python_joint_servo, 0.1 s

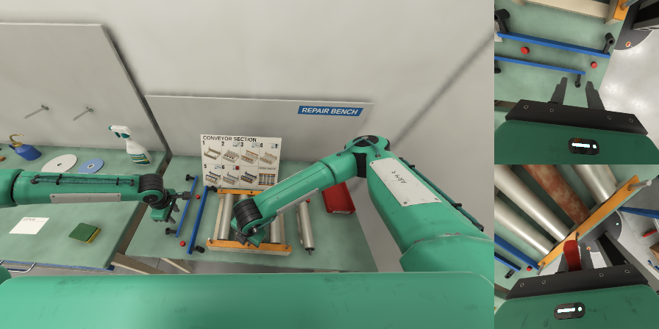R joints 75 15 -114 123 -118 76 -30, 322 -3 1030, 0 0 -100, -60 -80 0, 15. L joints 88 60 -125 124 66 -60 -24, 413 294 1032, 0 -1 -100, -100 7 -1, 37. Torso joints 887. Base. Camera 133 1 1675, 65 -1 -76, -1 -100 0
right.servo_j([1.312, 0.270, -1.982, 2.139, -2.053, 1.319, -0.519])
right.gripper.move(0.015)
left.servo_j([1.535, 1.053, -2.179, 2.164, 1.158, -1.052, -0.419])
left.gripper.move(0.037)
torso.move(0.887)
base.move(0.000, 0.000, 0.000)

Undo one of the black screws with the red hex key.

right.servo_j([1.230, 0.298, -1.898, 2.136, -2.085, 1.405, -0.041])
right.gripper.move(0.000)
left.servo_j([1.536, 1.054, -2.178, 2.165, 1.158, -1.053, -0.420])
